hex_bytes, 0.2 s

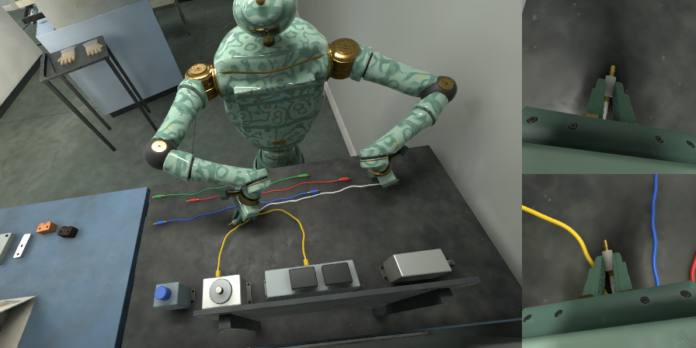R -185 788 338, -47 86 -23, -43 1 90, 13. L 378 788 460, 52 85 8, 13 1 -99, 13. Base. Camera 809, -10 83 55, 99 12 0

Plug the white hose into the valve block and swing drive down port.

8817C575681C7FF7CDFFA8408687287CC800858FF9800800800
